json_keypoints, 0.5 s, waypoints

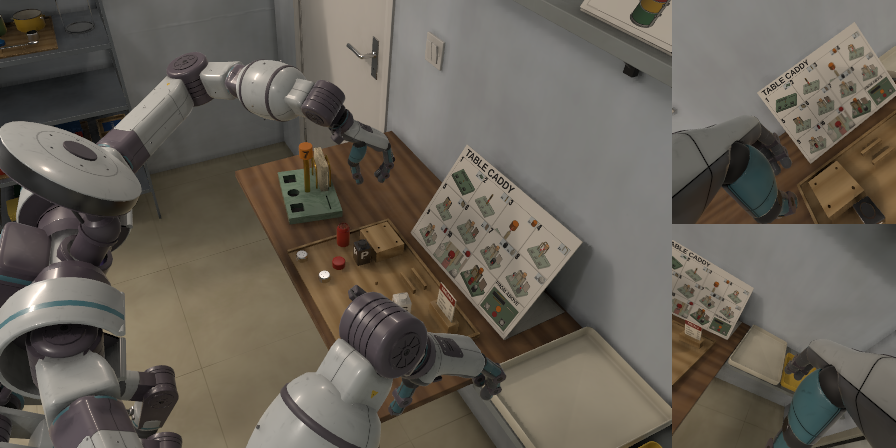R 675 -496 337, 0 0 -100, 100 0 0, 119, tips 21 -14 152, 30 130 154, 6 130 155. L 804 207 220, 0 -2 -100, -100 -4 0, 35, tips 21 -30 153, 33 -86 155, 9 -85 154. Camera 386 -908 1122, 21 71 -67, 96 -28 0
{"right": {"points": [675.1, -496.0, 457.3, 605.5, -496.1, 337.3, 744.5, -496.2, 337.2], "thumb": [21.4, -13.6, 151.9], "index": [29.9, 129.6, 153.6], "middle": [5.8, 130.3, 154.5]}, "left": {"points": [803.6, 210.2, 340.4, 776.4, 206.2, 220.4, 831.4, 208.3, 220.5], "thumb": [21.3, -30.1, 153.4], "index": [33.5, -85.6, 154.7], "middle": [9.4, -85.4, 154.1]}}

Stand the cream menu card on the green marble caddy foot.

{"right": {"points": [675.4, -496.6, 456.7, 605.8, -496.5, 336.8, 744.8, -496.6, 336.7], "thumb": [21.3, -13.4, 152.0], "middle": [5.7, 130.2, 154.5]}, "left": {"points": [844.1, 18.5, 335.0, 817.6, 14.2, 214.9, 872.2, 19.8, 215.2], "thumb": [21.2, -30.9, 153.4], "index": [33.4, -86.0, 154.7], "middle": [9.4, -85.5, 154.1]}}
